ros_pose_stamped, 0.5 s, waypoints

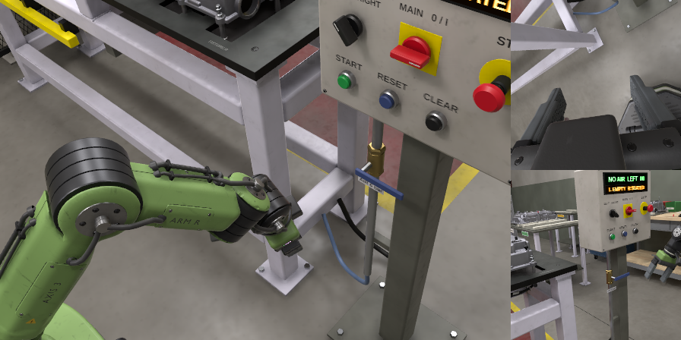R 482 -78 833, 39 27 -88, -28 -88 -39, 84. Camera 103 -511 1605, 42 54 -73, 70 -71 -11
pose: {position: {x: 0.4817, y: -0.0778, z: 0.8328}, orientation: {x: -0.953, y: 0.177, z: -0.172, w: 0.174}}
gripper: {position: 0.0840}

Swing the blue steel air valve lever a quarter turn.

pose: {position: {x: 0.5364, y: -0.1153, z: 0.7900}, orientation: {x: -0.843, y: 0.310, z: -0.313, w: 0.310}}
gripper: {position: 0.0636}
